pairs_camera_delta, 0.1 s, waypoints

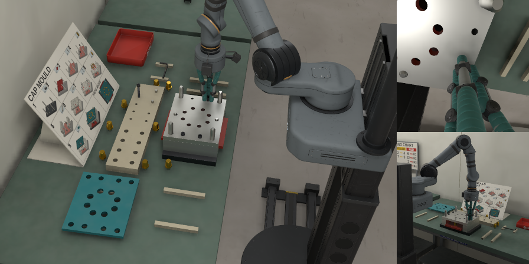R 34 -122 1848, -2 72 69, -76 -46 45, 12. Base. Camera 1304, 4 -72 -70

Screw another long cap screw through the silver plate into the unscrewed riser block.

position x=+0 y=+2 z=+2 rotation rx=+0.2 ry=-0.1 rz=+0.0 grip=-3 | base forward=+0 left=+0 turn_left=+0.0
